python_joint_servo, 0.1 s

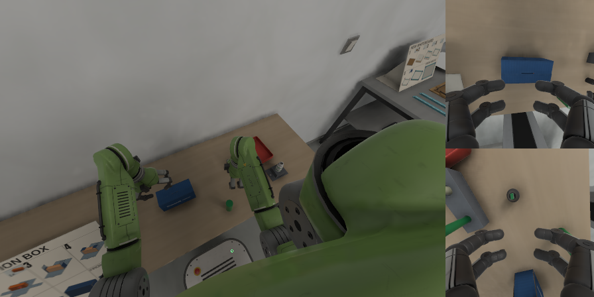R joints 9 -37 55 87 138 129 -35, 376 -227 80, 4 7 -100, -94 33 -2, 44, tips 18 -30 131, 18 30 131, -18 30 130, -18 -30 130. L joints -12 -32 80 64 135 141 -129, 430 79 177, 0 -17 -99, 0 -99 17, 43, tips 18 30 131, 18 -29 130, -18 -30 130, -18 30 130. Torso joints 785. Base. Camera 96 -32 820, 50 -25 -83, -45 -89 0
right.servo_j([0.163, -0.654, 0.965, 1.516, 2.409, 2.252, -0.615])
right.gripper.move(0.044)
right.move_thumb(0.018, -0.030, 0.131)
right.move_index(0.018, 0.030, 0.131)
right.move_middle(-0.018, 0.030, 0.130)
right.move_ring(-0.018, -0.030, 0.130)
left.servo_j([-0.216, -0.559, 1.398, 1.122, 2.355, 2.470, -2.249])
left.gripper.move(0.043)
left.move_thumb(0.018, 0.030, 0.131)
left.move_index(0.018, -0.029, 0.130)
left.move_middle(-0.018, -0.030, 0.130)
left.move_ring(-0.018, 0.030, 0.130)
torso.move(0.785)
base.move(0.000, 0.000, 0.000)

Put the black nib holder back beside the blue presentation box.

right.servo_j([0.240, -0.646, 0.975, 1.467, 2.396, 2.221, -0.796])
left.servo_j([-0.216, -0.562, 1.399, 1.123, 2.355, 2.470, -2.249])
left.gripper.move(0.044)
left.move_index(0.018, -0.030, 0.130)
